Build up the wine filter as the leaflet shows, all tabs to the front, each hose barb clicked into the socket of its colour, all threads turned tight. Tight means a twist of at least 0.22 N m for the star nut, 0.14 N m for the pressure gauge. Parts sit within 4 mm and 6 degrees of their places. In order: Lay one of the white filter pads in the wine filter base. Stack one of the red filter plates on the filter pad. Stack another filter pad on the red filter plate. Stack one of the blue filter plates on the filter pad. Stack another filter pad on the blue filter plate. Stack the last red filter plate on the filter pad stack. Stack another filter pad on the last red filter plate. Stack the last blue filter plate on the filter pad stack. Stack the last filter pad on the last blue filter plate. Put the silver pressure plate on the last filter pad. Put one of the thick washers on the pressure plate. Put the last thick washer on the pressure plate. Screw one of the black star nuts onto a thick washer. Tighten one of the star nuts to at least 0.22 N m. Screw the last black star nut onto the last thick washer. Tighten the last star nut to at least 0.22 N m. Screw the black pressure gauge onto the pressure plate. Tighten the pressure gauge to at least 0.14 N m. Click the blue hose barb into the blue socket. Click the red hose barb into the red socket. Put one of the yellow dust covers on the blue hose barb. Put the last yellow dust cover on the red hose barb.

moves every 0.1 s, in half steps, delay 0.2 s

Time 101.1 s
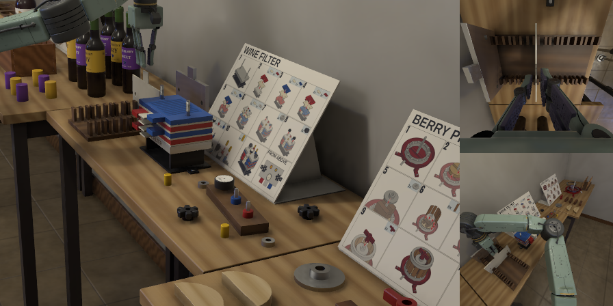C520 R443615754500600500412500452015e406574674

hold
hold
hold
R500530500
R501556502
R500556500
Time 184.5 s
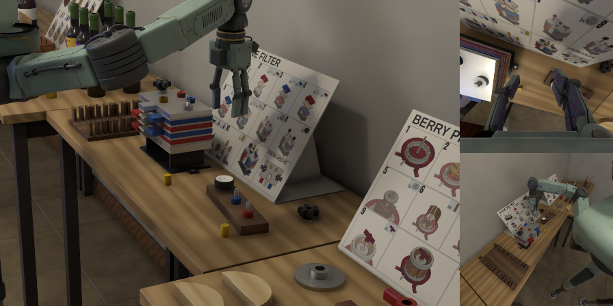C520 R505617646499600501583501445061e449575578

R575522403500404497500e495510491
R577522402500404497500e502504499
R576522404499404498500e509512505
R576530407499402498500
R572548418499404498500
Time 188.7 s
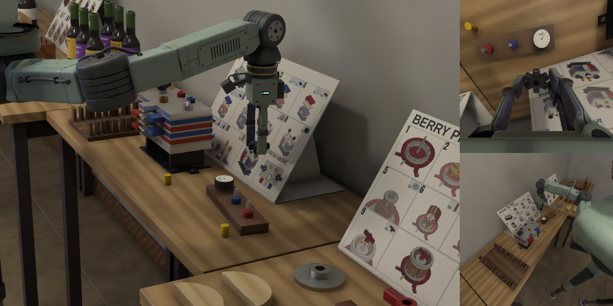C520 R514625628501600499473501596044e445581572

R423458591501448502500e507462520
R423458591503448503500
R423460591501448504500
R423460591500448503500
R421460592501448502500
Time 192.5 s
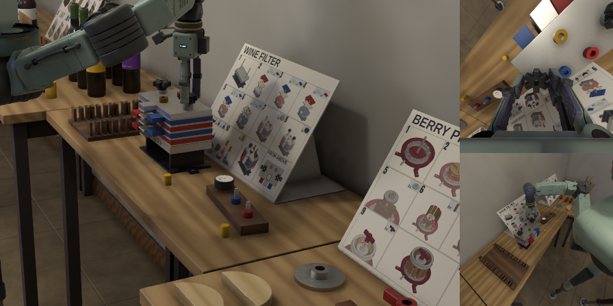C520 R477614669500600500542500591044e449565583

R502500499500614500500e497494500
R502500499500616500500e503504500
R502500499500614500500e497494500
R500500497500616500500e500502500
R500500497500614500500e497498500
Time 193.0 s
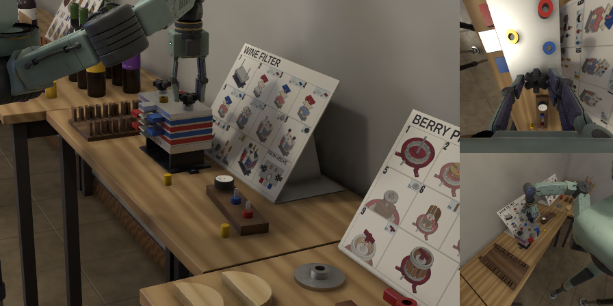C520 R477614669500600500599500511044e449564584

R500500497500616500500e502504499
R500500497500614500500e502506499
R500500497500614500500e499500498
R499500498500616500500e499500498
R499500498500616500500e497494500
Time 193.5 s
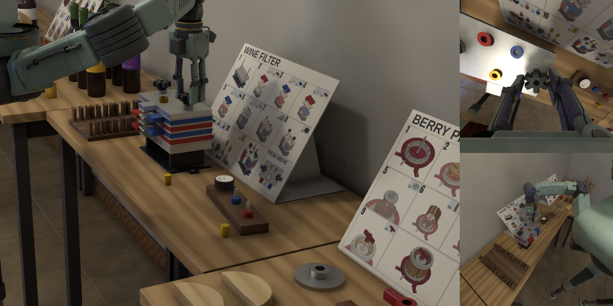C520 R477614669500600500562500422044e449564584

R499500498501616502500e502506499
R499500498500616500500e500504497
R499500498500616500500e502506499
R499500498500616500500e496496498
R499500498500616500500e499498498
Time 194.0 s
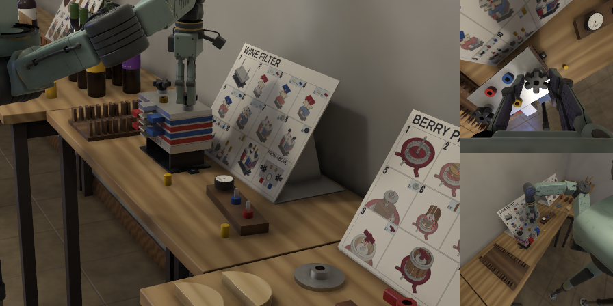C520 R477614669500600500465500406044e449564584

R499500498500614500500e496492498
R499500498500616500500e499498498
R499500498500608500500
R500500500500572500500
hold
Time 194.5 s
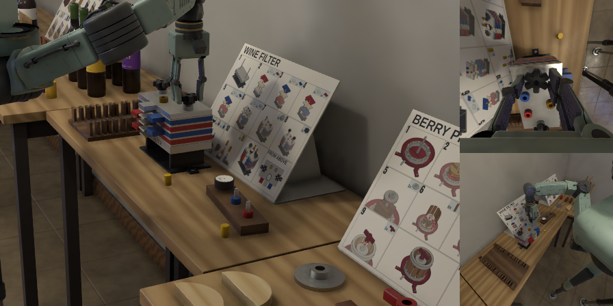C520 R477614669500600500402500480044e448562584

hold
hold
R500500500500500500510
R500500500500500500509
hold
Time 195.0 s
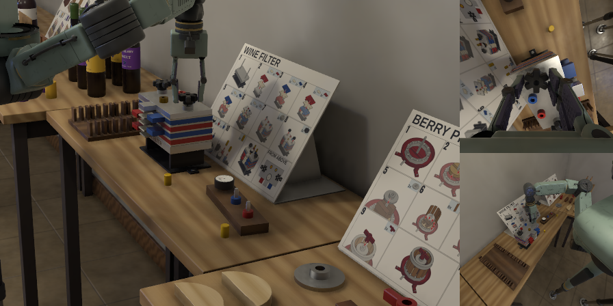C520 R477614669500600500400500492046e447561584

hold
R500500500500476500500e507518496
R500500500500434500500
R500500500500400500500
R500500503500388500500
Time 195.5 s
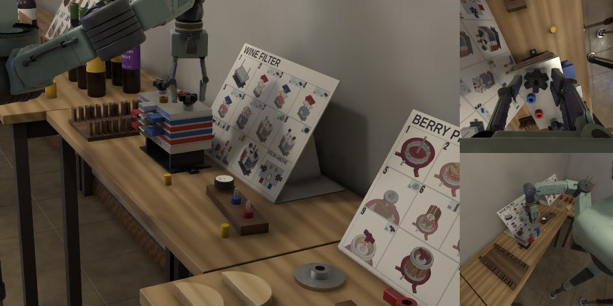C520 R477614668500600500404500472053e449564583

R500500500500388500500e525552502
R500500500500388500500e513528500
R500502500500388500500e506512500
R500500500500386500500e497494500
R500500500500388500500e500502500
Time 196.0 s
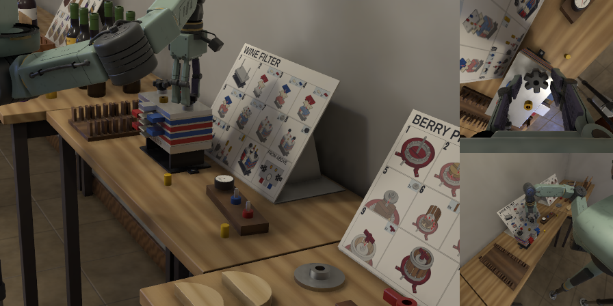C520 R477614669500600500472500404053e453573584

R500500500500388500500e497494500
R498500501500386500500e503504500
R500500500500386500500e499496498
R500500500500388500500e502506499
R502500499500386500500e496494498
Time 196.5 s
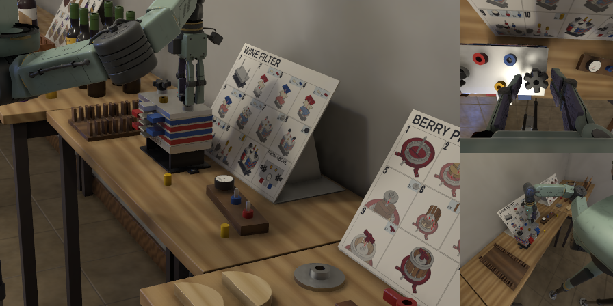C520 R477614669500600500566500425053e453572584

R500500500500386500500e502504499
R500500500500388500500e499496498
R498500501500386500500e502506499
R500500500500388500500e497496500
R500500500500386500500e502506499
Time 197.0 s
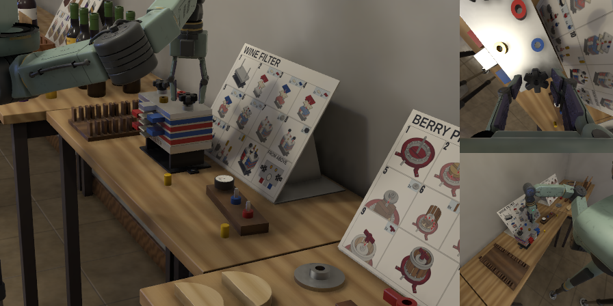C520 R477614669500600500599500515053e453572584

R502500499500388500500e499498498
R500500500500386500500e502504499
R500500500500388500500e497494500
R500500500500388500500e500500500
R500500500500384500500e497494500
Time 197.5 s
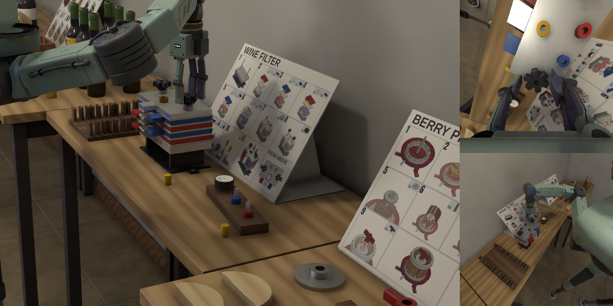C520 R477614669500600500540500592053e453573584

R500500500500386500500e503506500
R500500500500388500500e500500500
R500500500500410500500e497494500
R500500500500452500500
hold
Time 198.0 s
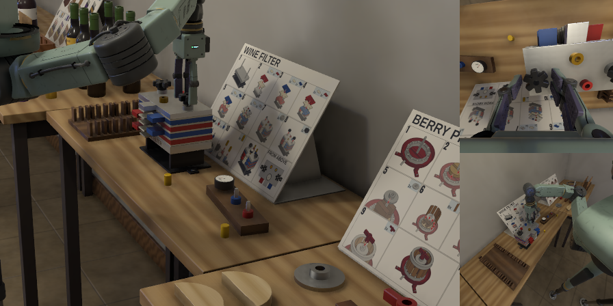C520 R477614669500600500448500585053e453572584

hold
R500500500500502500487
hold
hold
hold
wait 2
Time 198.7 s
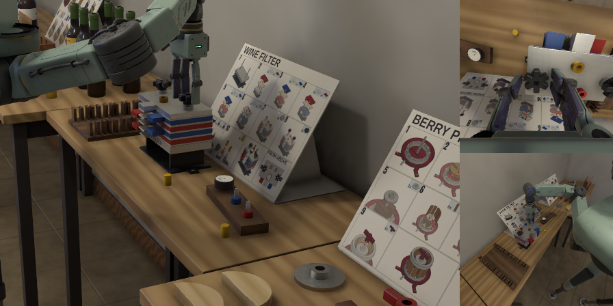C520 R477614669500600500443500582052e453572584

hold
hold
R500500500500524500495
R500500500500568500500
R500500500500600500500
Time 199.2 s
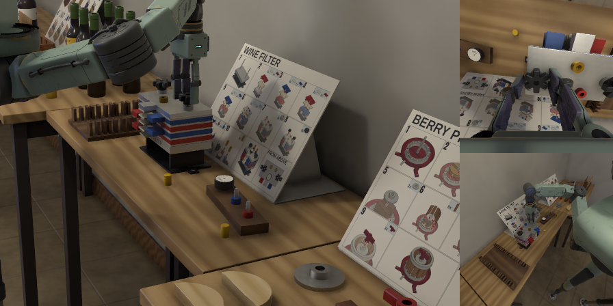C520 R477614669500600500444500583045e452572584

R500500500500612500500
R500500500500614500500e487474500
R500500500500616500500e496492501
R500500500500614500500e500500500
R500500500500616500500e503506500
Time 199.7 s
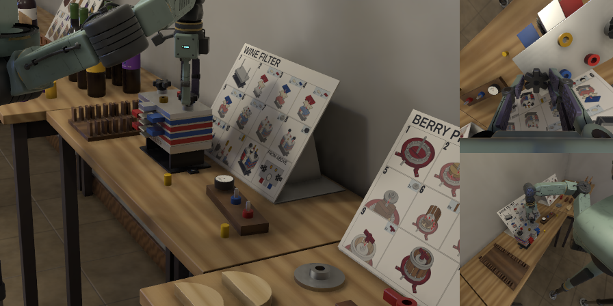C520 R477614669500600500531500595045e449564583

R500500500500614500500e500498500
R500500500500616500500e501502502
R500500500500616500500e498496501
R502500499500614500500e503504500
R500500500500614500500e497494500
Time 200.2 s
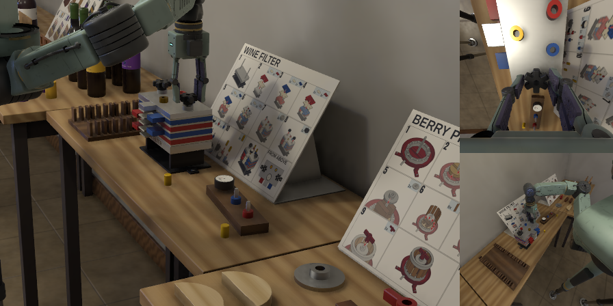C520 R477615669500600500597500523045e449564583

R500500500500614500500e500500500
R500500500500616500500e500500500
R499500498501614502500e500504497
R499500498500616500500e502506499
R500500500500614500500e500498500
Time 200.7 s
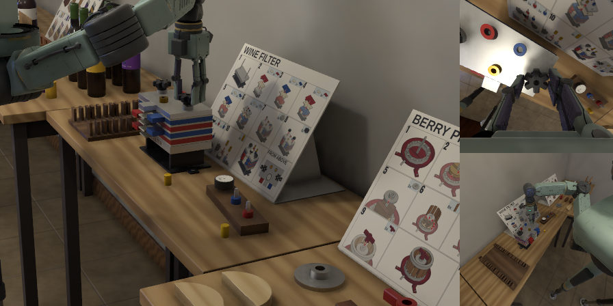C520 R477615669500600500570500429045e449564583

R500500500501616502500e500500500
R500500500500614500500e497494500
R500500500501616502500e502506499
R500500500501616502500e496496498
R500500500500614500500e500500500
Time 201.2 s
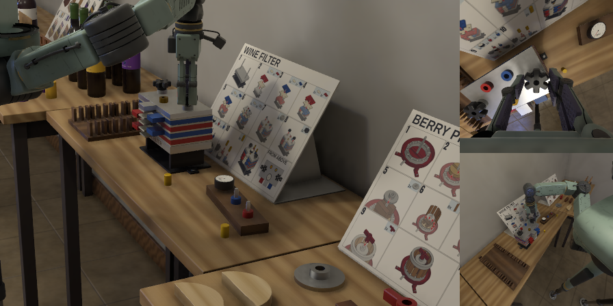C520 R477615669500600500477500403045e449564584

R500500500500614500500e502504499
R500500500500614500500e502504499
R500500500500616500500
R500500500500590500500e486472502
R500500500500548500500
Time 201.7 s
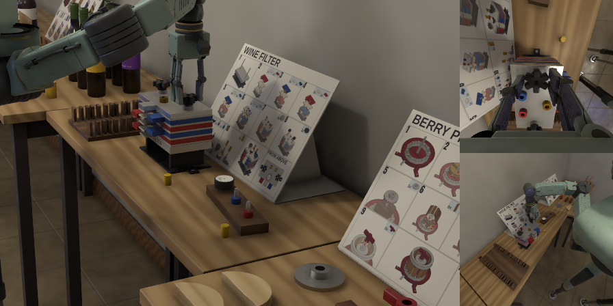C520 R477615669500600500405500469045e448563584

hold
hold
hold
R500500500500500500510
R500500500500500500509
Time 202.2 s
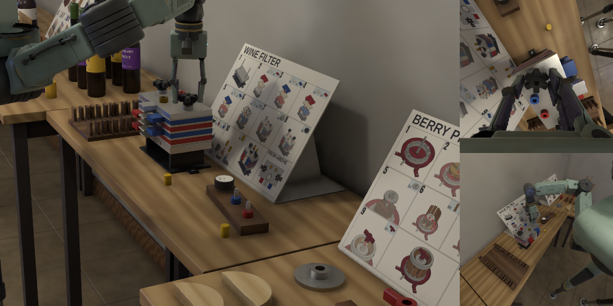C520 R477615669500600500400500500045e447560584

hold
hold
R500500500500476500500
R500500500500432500500
R500500500500400500500
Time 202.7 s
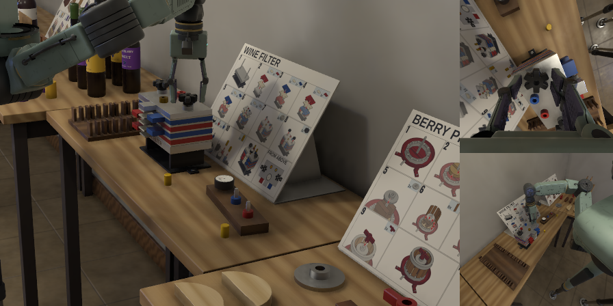C520 R477615669500600500400500498054e447561584

R500500500500388500500e526552499
R500500500500388500500
R500502500500386500500e517536501
R500500500500386500500e507514502
R498500501500388500500e501502502
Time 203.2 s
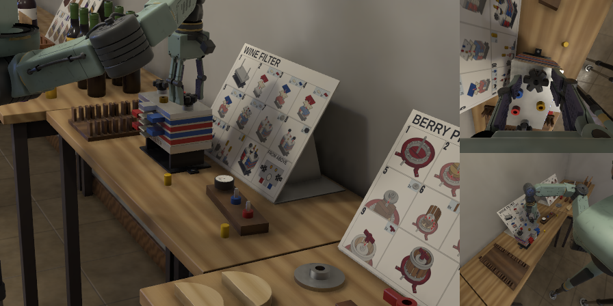C520 R477615669500600500439500421054e452572583

R500500500500388500500e500498500
R500500500500386500500e500498500
R500500500500386500500e500500500
R500500500500388500500e500502500
R500500500500386500500e499498498
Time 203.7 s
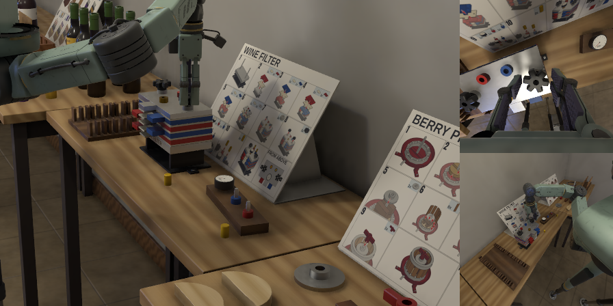C520 R477615669500600500534500406054e453572584

R500500500500386500500e500502497
R500500500500388500500e499498498
R500500500500386500500e499500498
R500500500500390500500e499500498
R500500500500388500500e499502496
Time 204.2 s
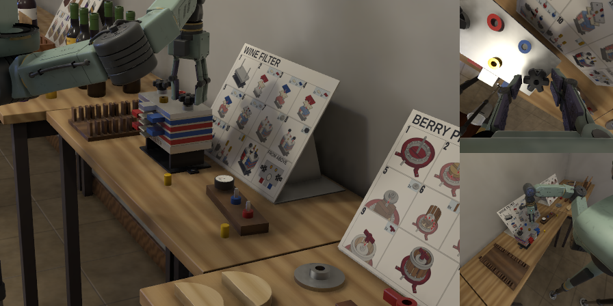C520 R477615669500600500598500479054e453572584

R500500500500388500500e499498498
R500500500500388500500
R500500500500388500500e502504499
R500500500500388500500e500500500
R500500500500388500500e496492498
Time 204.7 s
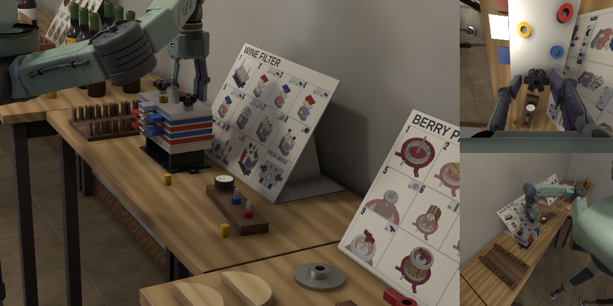C520 R477615669500600500570500571054e453574584

R500500500500388500500e503506500
R502500499500388500500e497494500
R500500500500386500500e501502502
R500500500500410500500e500500500
R500500500500452500500
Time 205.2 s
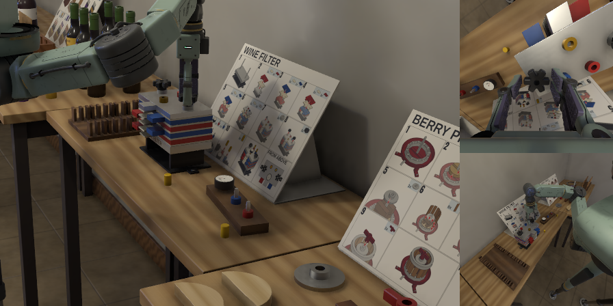C520 R477615669500600500478500598054e453573584

R500500500
hold
R500500500500500500487
hold
hold
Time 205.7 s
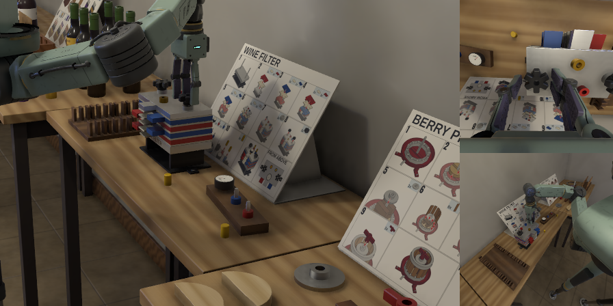C520 R477615669500600500449500586054e453573584

hold
hold
hold
R500500500500526500495
R500500500500568500500
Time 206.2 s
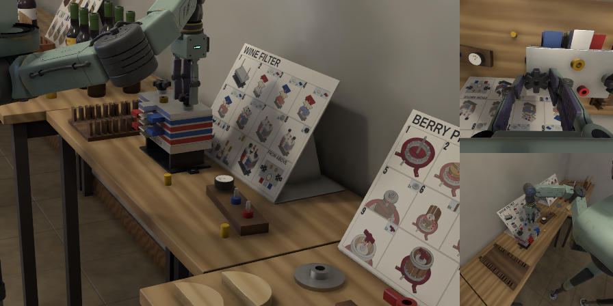C520 R477615669500600500449500586045e453573584

R500500500500600500500
R500500500500610500500e474448501
R502500499500614500500e484468500
R502500499500612500500e492484499
R502500499500612500500e500500500
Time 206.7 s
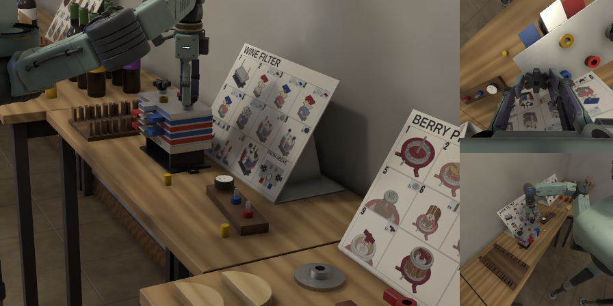C520 R477615669500600500527500596045e449565583

R502500499500614500500e498496501
R502500499500612500500e503506500
R502500499500614500500e498496501
R502500499500616500500e500502500
R500500497500612500500e501502502
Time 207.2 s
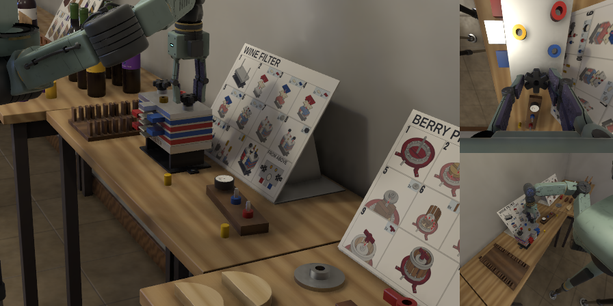C520 R477615669500600500596500528045e449564583

R500500497500614500500e503506500
R499500498500612500500e500498500
R499500498500614500500e498498501
R499500498500614500500e503506500
R499500498500612500500e499500498
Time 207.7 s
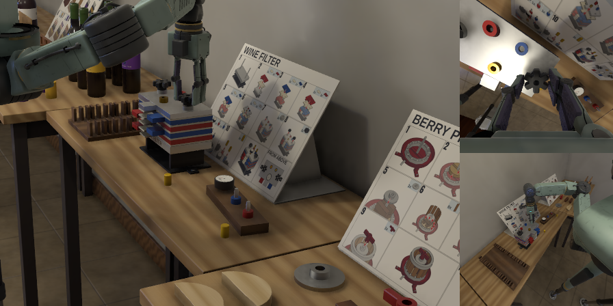C520 R477615669500600500575500434045e449564583

R499500498501612502500e500500500
R499500498501614502500e497496500
R499500498501612502500e503510497
R499500498501612502500e499500498
R499500498501612502500e500502500
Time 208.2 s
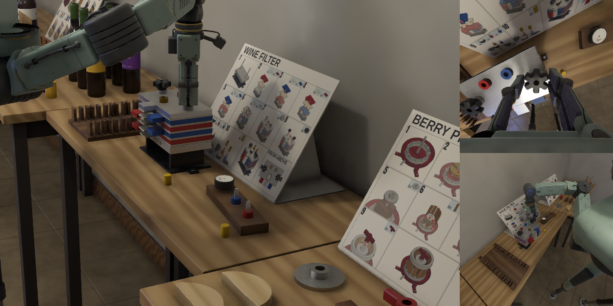C520 R477615669500600500484500401045e449564583

R499500498500614500500e500504497
R500500500500612500500e502504499
R500500500500614500500e493484501
R500500500500616500500
R500500500500590500500e488478502
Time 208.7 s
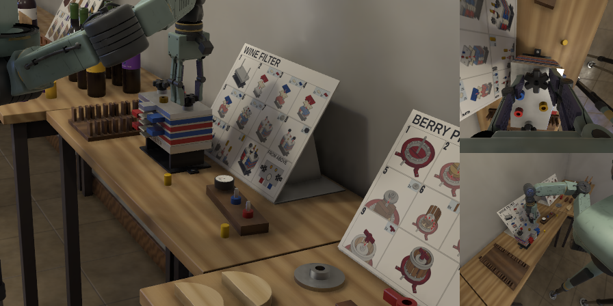C520 R477615669500600500409500459045e448563584

R500500500500546500500
hold
hold
hold
R500500500500500500510
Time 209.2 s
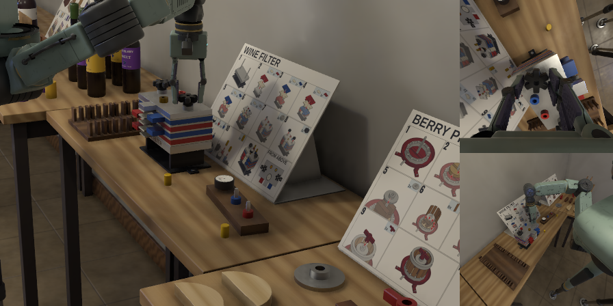C520 R477615669500600500400500500045e447560584

R500500500500500500509
hold
hold
R500500500500474500500
R500500500500432500500
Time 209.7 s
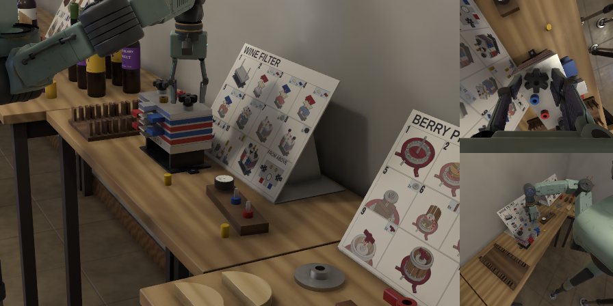C520 R477615669500600500400500500054e447560584

R500500500500400500500e525550495
R500502500500390500500
R500502500500388500500
R500500500500386500500
R498500501500388500500e508516504
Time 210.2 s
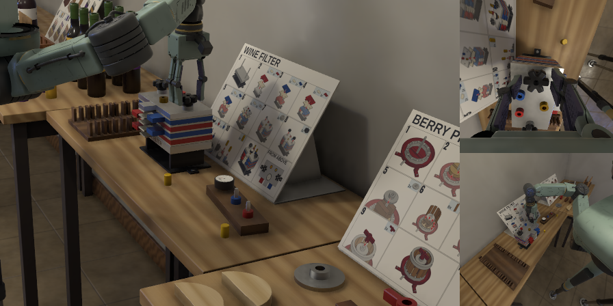C520 R477615668500600500431500427054e452571583

R498500501500388500500e504508502
R500500500500386500500e498494501
R500500500500388500500e501502502
R502500499500388500500e497494500
R500500500500386500500e502506499
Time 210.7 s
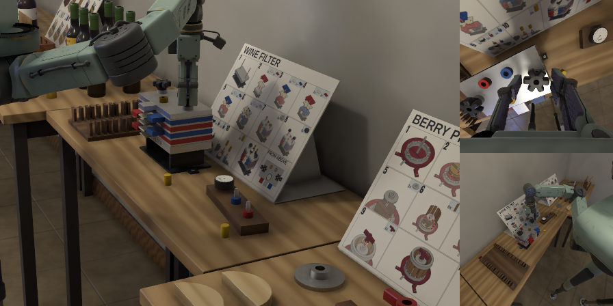C520 R477615669500600500523500403054e453573584

R500500500500386500500e497494500
R500500500500388500500e503506500
R500500500500386500500e497492500
R500500500500386500500
R500500500500388500500e497494500
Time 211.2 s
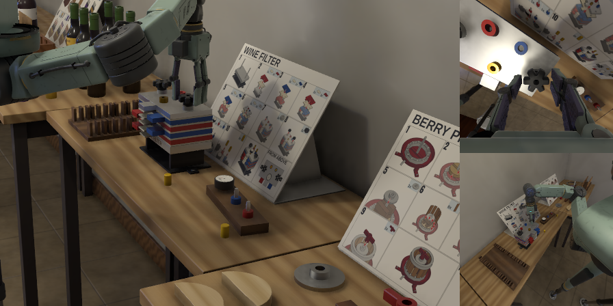C520 R477615669500600500595500469054e453573584

R500500500500386500500e500502500
R500500500500390500500e496492498
R500500500500386500500e502506499
R502500499500386500500e497494500
R500500500500388500500e502504499
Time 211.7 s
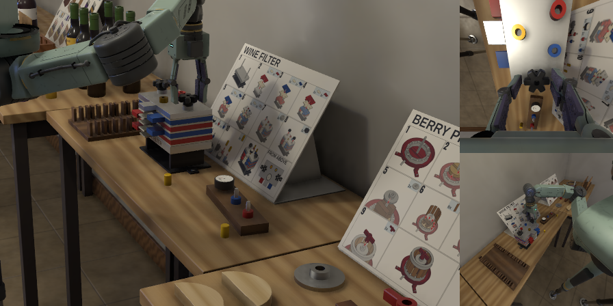C520 R477615669500600500577500564054e453573584

R500500500500386500500e497492500
R498500501500388500500e503504500
R500500500500388500500e497494500
R500500500500386500500e502506499
R502500499500410500500e500500500
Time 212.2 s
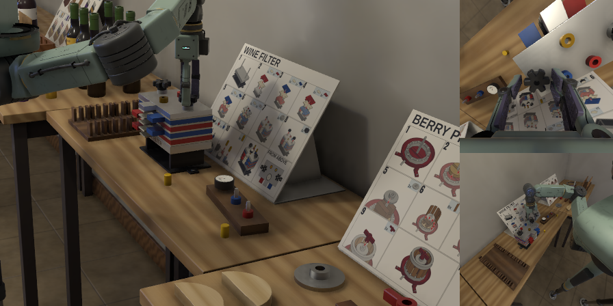C520 R477615669500600500488500599054e453573584

R500500500500452500500
R500500500
hold
R500500500500500500487
hold
hold
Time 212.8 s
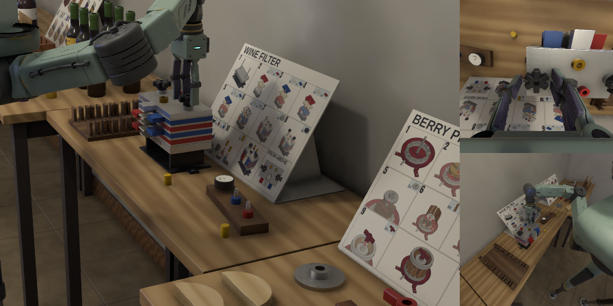C520 R477615669500600500449500586054e453573584

hold
hold
hold
R500500500500526500495
R500500500500568500500
